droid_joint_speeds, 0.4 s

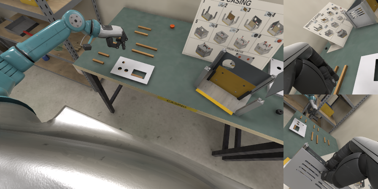R joints 60 49 -21 74 99 -91 -55, 530 -332 1128, 10 24 -96, 35 90 26, 0, tips 16 40 124, 22 52 126, 5 53 125. L joints 30 57 -26 95 91 -47 -38, 522 299 979, 22 -22 -95, -67 67 -31, 0, tips 21 -44 80, 18 -48 125, 6 -43 74. Torso joints 368. Base. Head 23 62. Camera 108 25 1406, 44 19 -88, 39 -92 0

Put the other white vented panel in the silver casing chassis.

[0.01, -0.02, -0.07, 0.00, -0.09, 0.00, 0.03, 1.00, 0.000, 0.000, 0.000, 0.000, 0.000, 0.000, 0.000, 0.000, 0.000, 0.00, 0.00, 0.00, 0.00, 0.00, 0.00, 0.00, 1.00, 0.000, 0.000, 0.000, 0.000, 0.000, 0.000, 0.000, 0.000, 0.000, 0.000, 0.000, 0.000, 0.000, 0.00, 0.00]
